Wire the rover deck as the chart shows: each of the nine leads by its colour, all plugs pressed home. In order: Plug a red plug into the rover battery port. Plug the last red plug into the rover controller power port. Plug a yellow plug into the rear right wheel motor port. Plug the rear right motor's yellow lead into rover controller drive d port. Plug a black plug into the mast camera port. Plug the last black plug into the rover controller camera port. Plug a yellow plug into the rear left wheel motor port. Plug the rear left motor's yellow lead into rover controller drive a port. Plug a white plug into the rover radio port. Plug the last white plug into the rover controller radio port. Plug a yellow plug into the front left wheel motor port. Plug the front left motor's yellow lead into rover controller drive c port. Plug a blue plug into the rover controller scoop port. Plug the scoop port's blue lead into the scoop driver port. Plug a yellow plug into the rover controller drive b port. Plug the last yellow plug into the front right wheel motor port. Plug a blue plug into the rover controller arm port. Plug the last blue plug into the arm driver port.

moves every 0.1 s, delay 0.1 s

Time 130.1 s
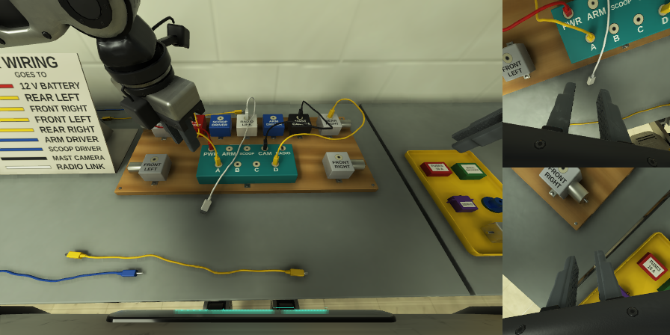C553 R597565313475595517555500584021e629527235 L470567311506599510586500449027e396516291 E500553

L502552486494486503500e507519509
L502548488494487502500
L502541491496491501500
L500533495498496500500
L500521498
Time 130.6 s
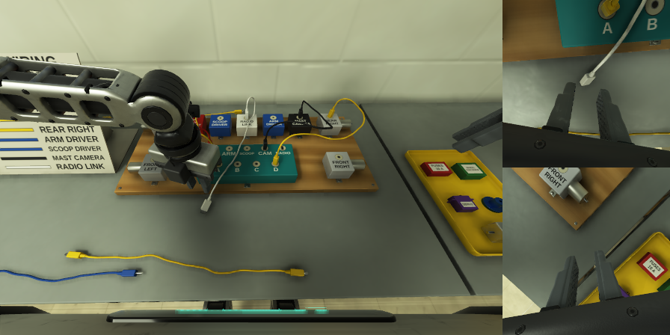C553 R598565313475595517555500584021e629527235 L471593304500600501596500471027e400527295 E500553

L500509500
L500501500500500500500
hold
hold
hold
L501512500500506500500
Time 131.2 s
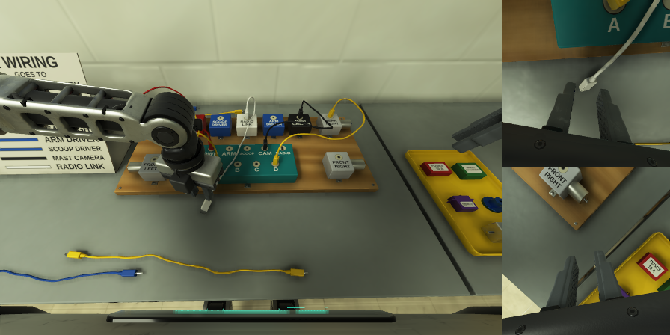C553 R598565313475595517555500584021e629527235 L471599304500600500596500472027e400530296 E500553

L502524500500512500500
L502528500500513500500
L502524500500510500500
L501518500500505500500
L500513500
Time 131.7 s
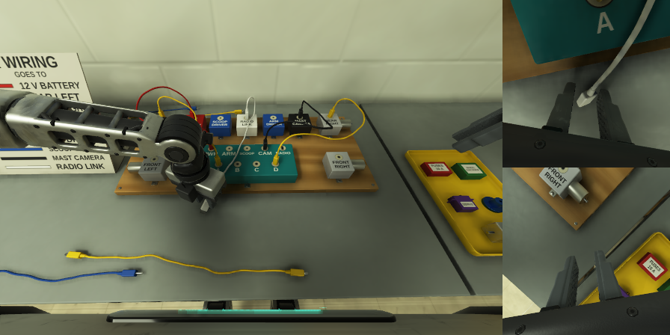C553 R598565313475595517555500584021e629527235 L472609304500600500590500457027e402536296 E500553

L500507500
L500502500
hold
L500501500500500500473
hold
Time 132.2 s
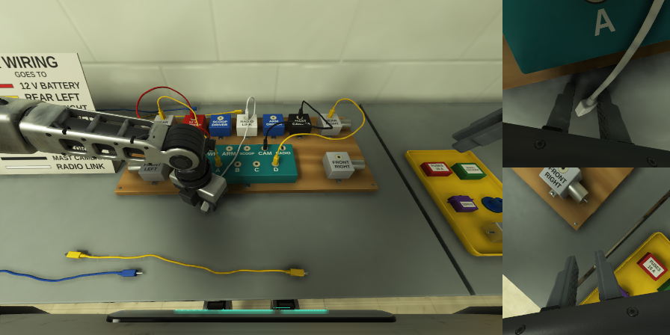C553 R597565313475595517555500584021e629527235 L472613304500600500590500456027e403538297 E500553

hold
hold
hold
hold
L500492500500505500500
L501484499500511500500e501486502
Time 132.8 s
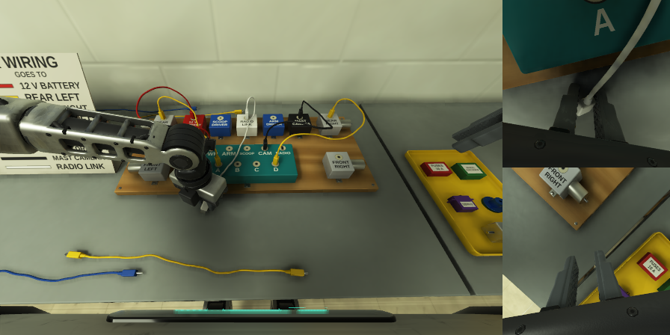C553 R598565313475595517555500584021e629527235 L472612304500600500589500455019e403538297 E500553

L504483497500515500500e502487503
L507488495500517500500e505492504
L508492493500518500500
L510495492500519500500
L511498491500519500500
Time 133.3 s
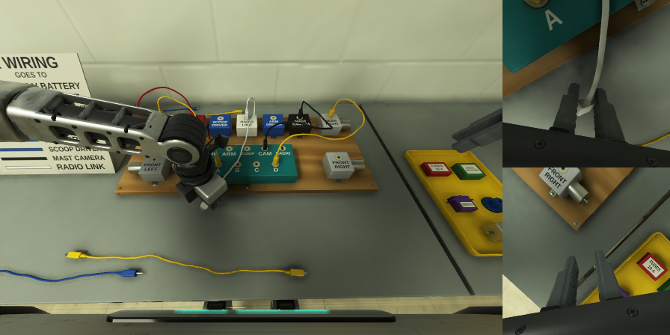C553 R597565313475595517555500584021e629527235 L475606301500600500572500430019e404533298 E500553

L511499491500518500500
L511500490500518500500
L511500490500518500500
L510500491500518500500
L510501491500519500500
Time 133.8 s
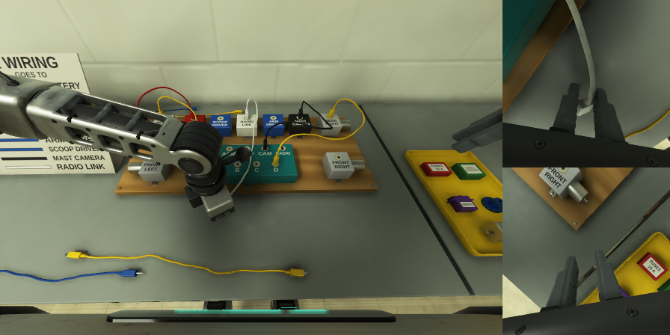C553 R598565313475595517555500584021e629527235 L481606296500600500544500410019e410533301 E500553

L510503491500519500500
L510506491500518500500e512499506
L508509493500518500500
L505512496500517500500
L503514498500512500500
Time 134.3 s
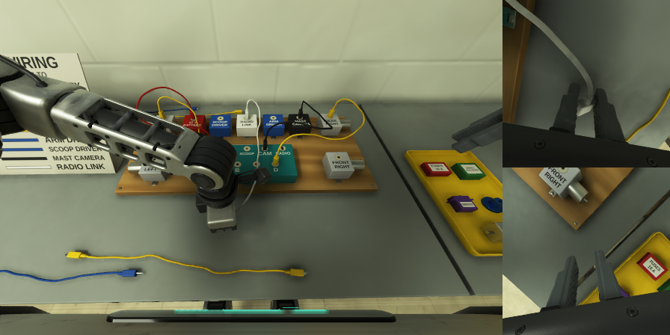C553 R597565313475595517555500584021e629527235 L485609292500600500510500401019e417533304 E500553

L501513499500507500510
L500508500500503500506
hold
L500501501500500500497
L499501500500500501500
